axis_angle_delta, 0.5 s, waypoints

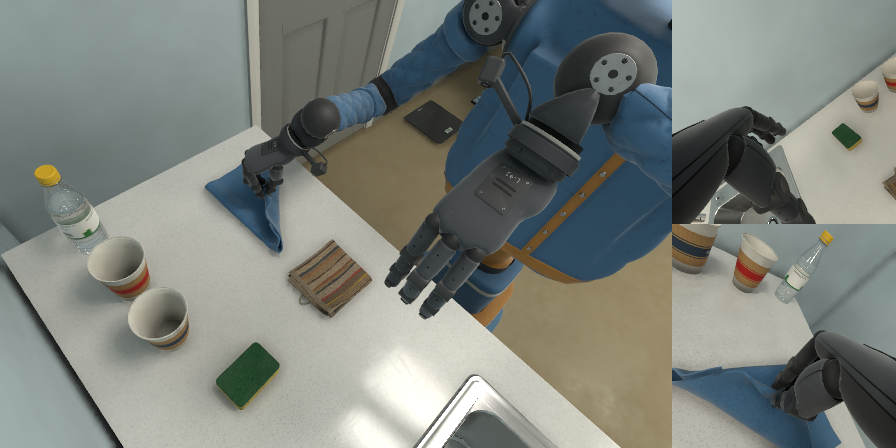R 433 -418 71, 1 -1 -100, 77 -64 1, 0, tips 16 37 124, 24 51 125, 6 50 125, -13 48 121. L 498 -28 388, 0 0 -100, -100 0 0, 96, tips 17 13 122, 29 -106 123, 6 -107 125, -18 -107 121. Camera 773 19 758, -48 -33 -82, -71 70 13

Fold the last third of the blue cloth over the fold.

right position: 7.6 2.1 -1.3; rotation: -0.61 -0.79 -0.02 0.2; thumb: 0.5 3.3 -1.5; index: -0.2 -2.1 -1.0; middle: 0.0 -1.0 -0.5; ring: -0.1 0.1 0.0
left position: 0.0 0.0 0.0; rotation: -0.91 -0.40 0.09 0.1
